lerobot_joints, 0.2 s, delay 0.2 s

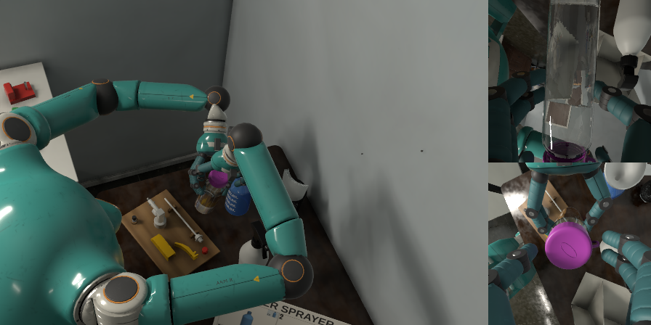R joints 100 53 -59 106 100 -88 110, 448 -42 1021, 1 25 -97, 84 -53 -13, 73, tips 0 -46 145, 12 44 147, -12 45 147. L joints 75 35 -44 75 -63 89 22, 448 -19 933, -51 -66 -55, 84 -53 -14, 47, tips 0 33 145, 12 -32 147, -12 -30 147. Torso joints 446. Base. Camera -138 -643 2300, 42 39 -82, 78 -62 11
{"right_j1.pos": 100.1, "right_j2.pos": 52.8, "right_j3.pos": -58.8, "right_j4.pos": 106.3, "right_j5.pos": 100.3, "right_j6.pos": -87.6, "right_j7.pos": 110.0, "right_grip.pos": 58, "right_thumb_x.pos": 0.0, "right_thumb_y.pos": -45.9, "right_thumb_z.pos": 145.3, "right_index_x.pos": 11.5, "right_index_y.pos": 44.4, "right_index_z.pos": 146.8, "right_middle_x.pos": -11.5, "right_middle_y.pos": 45.0, "right_middle_z.pos": 146.7, "left_j1.pos": 75.2, "left_j2.pos": 34.7, "left_j3.pos": -44.2, "left_j4.pos": 75.4, "left_j5.pos": -62.7, "left_j6.pos": 88.6, "left_j7.pos": 22.4, "left_grip.pos": 37, "left_thumb_x.pos": 0.0, "left_thumb_y.pos": 32.5, "left_thumb_z.pos": 144.8, "left_index_x.pos": 11.5, "left_index_y.pos": -31.8, "left_index_z.pos": 146.7, "left_middle_x.pos": -11.5, "left_middle_y.pos": -30.4, "left_middle_z.pos": 146.6, "t1.pos": 446.3, "forward.pos": 0.0, "left.pos": 0.0, "turn_left.pos": 0.0}

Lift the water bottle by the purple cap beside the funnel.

{"right_j1.pos": 100.5, "right_j2.pos": 52.6, "right_j3.pos": -59.1, "right_j4.pos": 106.0, "right_j5.pos": 100.4, "right_j6.pos": -88.0, "right_j7.pos": 112.6, "right_grip.pos": 57, "right_thumb_x.pos": 0.0, "right_thumb_y.pos": -44.0, "right_thumb_z.pos": 145.3, "right_index_x.pos": 11.5, "right_index_y.pos": 42.6, "right_index_z.pos": 146.8, "right_middle_x.pos": -11.5, "right_middle_y.pos": 43.2, "right_middle_z.pos": 146.7, "left_j1.pos": 75.3, "left_j2.pos": 34.8, "left_j3.pos": -44.2, "left_j4.pos": 75.4, "left_j5.pos": -62.7, "left_j6.pos": 88.6, "left_j7.pos": 22.5, "left_grip.pos": 25, "left_thumb_x.pos": 0.0, "left_thumb_y.pos": 1.7, "left_thumb_z.pos": 133.6, "left_index_x.pos": 11.5, "left_index_y.pos": -3.8, "left_index_z.pos": 138.1, "left_middle_x.pos": -11.5, "left_middle_y.pos": -3.6, "left_middle_z.pos": 137.6, "t1.pos": 446.4, "forward.pos": 0.0, "left.pos": -0.2, "turn_left.pos": 0.0}
